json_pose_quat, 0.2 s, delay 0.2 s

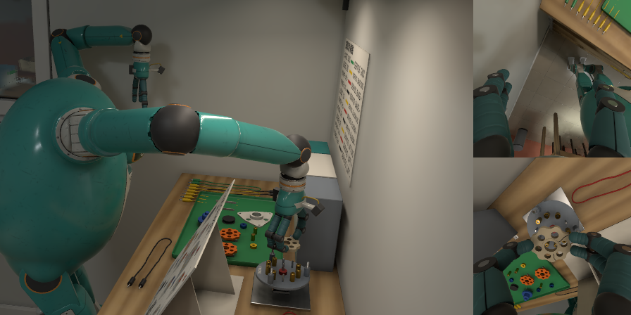R 456 -445 140, 6 4 -100, -84 -54 -7, 51, tips 0 -36 134, 12 31 132, -12 34 133. L 253 377 298, 0 0 -100, 0 -100 0, 126, tips 0 75 145, 12 -74 147, -12 -74 147. Base. Camera -54 -1382 691, 35 89 -31, 94 -34 7
{"right": {"position": [0.456, -0.445, 0.140], "rotation": [0.033, -0.876, 0.480, -0.018], "gripper": 0.051, "thumb": [0.000, -0.036, 0.134], "index": [0.012, 0.031, 0.132], "middle": [-0.012, 0.034, 0.133]}, "left": {"position": [0.253, 0.377, 0.298], "rotation": [0.001, -1.000, 0.000, -0.001], "gripper": 0.126, "thumb": [0.000, 0.075, 0.145], "index": [0.012, -0.074, 0.147], "middle": [-0.012, -0.074, 0.147]}, "base": [0.000, 0.000, 0.000]}

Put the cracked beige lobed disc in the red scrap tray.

{"right": {"position": [0.455, -0.446, 0.140], "gripper": 0.036, "thumb": [0.000, -0.029, 0.132], "index": [0.012, 0.029, 0.132], "middle": [-0.012, 0.028, 0.131]}, "left": {"position": [0.253, 0.376, 0.299]}, "base": [-0.009, -0.025, -0.014]}
